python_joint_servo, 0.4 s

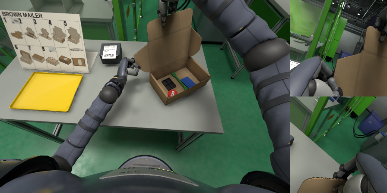R joints 83 14 -59 78 47 -92 46, 657 -32 1099, 0 0 -100, 99 10 0, 0, tips 11 40 124, 24 48 124, 6 55 126, -10 43 56, -22 42 51. L joints 5 16 -25 112 -9 -23 84, 571 54 947, 56 -75 -34, -81 -43 -40, 0, tips 22 -45 80, 17 -50 125, 7 -44 74, -10 -40 66, -22 -39 60. Torso joints 693. Camera 119 4 1389, 52 3 -85, 6 -100 0
right.servo_j([1.442, 0.241, -1.037, 1.362, 0.821, -1.602, 0.799])
right.gripper.move(0.000)
right.move_thumb(0.011, 0.040, 0.124)
right.move_index(0.024, 0.048, 0.124)
right.move_middle(0.006, 0.055, 0.126)
right.move_ring(-0.010, 0.043, 0.056)
right.move_little(-0.022, 0.042, 0.051)
left.servo_j([0.096, 0.287, -0.437, 1.953, -0.160, -0.407, 1.468])
left.gripper.move(0.000)
left.move_thumb(0.022, -0.045, 0.080)
left.move_index(0.017, -0.050, 0.125)
left.move_middle(0.007, -0.044, 0.074)
left.move_ring(-0.010, -0.040, 0.066)
left.move_little(-0.022, -0.039, 0.060)
torso.move(0.693)

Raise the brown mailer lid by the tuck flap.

right.servo_j([1.444, 0.240, -1.037, 1.361, 0.819, -1.604, 0.804])
right.move_thumb(0.026, 0.073, 0.106)
right.move_index(0.020, 0.040, 0.119)
right.move_middle(0.004, 0.030, 0.110)
right.move_ring(-0.011, 0.043, 0.056)
left.servo_j([0.072, 0.325, -0.423, 1.975, -0.138, -0.394, 1.474])
left.move_thumb(0.022, -0.046, 0.079)
left.move_index(0.018, -0.043, 0.123)
left.move_middle(0.006, -0.044, 0.074)
left.move_ring(-0.010, -0.039, 0.067)
